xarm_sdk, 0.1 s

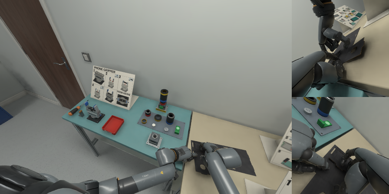R 498 -214 17, -10 -2 -100, 99 13 -10, 33, tips 17 13 110, 27 80 112, 6 44 75, -13 40 67. L 463 -120 -10, 22 -25 -94, -62 72 -33, 0, tips 35 -77 95, 30 -110 121, 6 -40 65, -13 -37 59. Base. Camera 128 27 730, 71 24 -66, 32 -95 0
right.set_servo_cartesian([497.7, -214.5, 17.1, -174.4, 0.2, 97.7])
right.set_gripper_position(290)
right.move_thumb(17.4, 12.9, 110.3)
right.move_index(27.0, 80.4, 111.8)
right.move_middle(5.6, 44.0, 74.7)
right.move_ring(-13.1, 40.3, 66.5)
left.set_servo_cartesian([462.6, -120.1, -10.4, -160.9, 0.2, -139.2])
left.set_gripper_position(0)
left.move_thumb(35.3, -77.1, 94.6)
left.move_index(29.5, -109.9, 120.6)
left.move_middle(5.6, -40.4, 64.6)
left.move_ring(-13.0, -37.2, 59.2)
base.move(0.0, 0.0, 0.0)

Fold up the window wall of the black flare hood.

right.set_servo_cartesian([495.5, -215.4, 18.8, -173.7, 0.4, 97.8])
right.set_gripper_position(284)
right.move_thumb(17.5, 12.7, 110.3)
right.move_index(27.1, 78.5, 112.0)
right.move_middle(5.6, 43.5, 74.8)
right.move_ring(-13.1, 40.3, 67.1)
left.set_servo_cartesian([462.3, -117.2, -17.4, -162.5, 0.4, -139.1])
left.move_thumb(36.1, -77.3, 94.8)
left.move_index(28.6, -99.8, 123.7)
left.move_middle(5.6, -40.4, 64.5)
left.move_ring(-12.9, -37.2, 59.3)
